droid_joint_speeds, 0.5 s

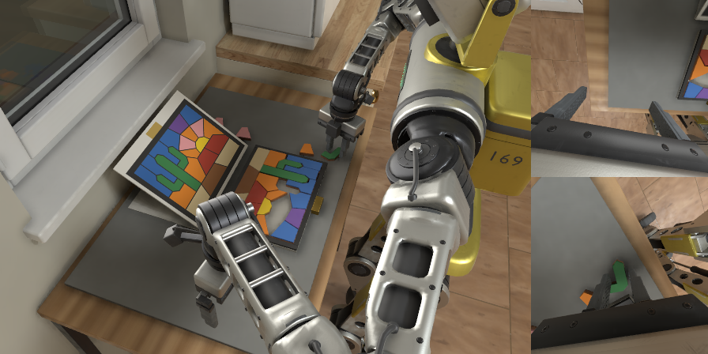R joints 40 61 -86 137 -136 81 11, 221 -195 35, 0 0 -100, -93 36 0, 32. L joints 57 90 -68 132 -98 82 33, 296 341 170, 1 0 -100, -18 -98 0, 110. Torso joints 473. Base. Camera 132 637 839, 22 -63 -75, -94 -33 0

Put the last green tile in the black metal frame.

[-0.01, -0.02, -0.01, -0.03, -0.02, -0.01, 0.00, 0.71, 0.00, 0.00, 0.00, 0.00, 0.00, 0.00, 0.00, 0.00, 0.000, 0.000, 0.000, 0.000]
